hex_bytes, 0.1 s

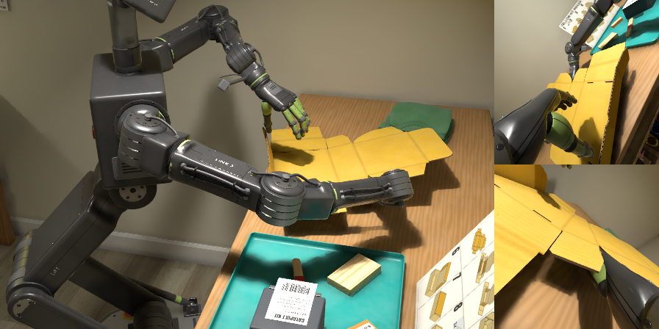R 306 918 1319, 1 98 21, 5 -21 98, 29, tips 55 104 74, 27 143 97, 4 153 102, -18 145 97, -40 124 84. L 84 772 1492, 22 97 -1, -73 18 66, 91, tips 15 6 125, 21 -99 126, 4 -100 125, -13 -99 122, -28 -100 105. Base. Camera 1732, -1 50 86, 100 2 0

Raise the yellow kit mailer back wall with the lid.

800800800800800800B0E8008008008008008008008008008008008008008008007D07F481B8388138DB00080181C7F08007DD7EB7FE7E07F28017D97ED7FA7D17DF800800800
